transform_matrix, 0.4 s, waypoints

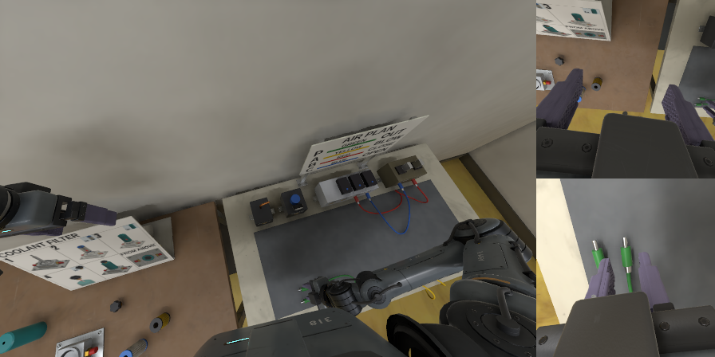R 35 -134 66, -3 32 -95, 100 9 0, 31. L 331 348 490, 0 0 -100, 0 -100 0, 94. Base. Head -11 69. Camera 215 -11 858, 36 -7 -93, -19 -98 0
right matrix: -0.086 0.996 -0.033 0.035 0.944 0.092 0.318 -0.134 0.320 -0.004 -0.947 0.066; gripper: 0.031
left matrix: 1.000 0.000 0.000 0.331 0.000 -1.000 0.000 0.348 0.000 0.000 -1.000 0.490; gripper: 0.094
base: 0.000 0.000 0.000
head: -0.188 1.200

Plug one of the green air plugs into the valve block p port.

right matrix: -0.021 1.000 -0.009 0.033 0.943 0.023 0.332 -0.137 0.333 -0.002 -0.943 0.014
left matrix: 1.000 0.000 0.000 0.330 0.000 -1.000 0.000 0.348 0.000 0.000 -1.000 0.490
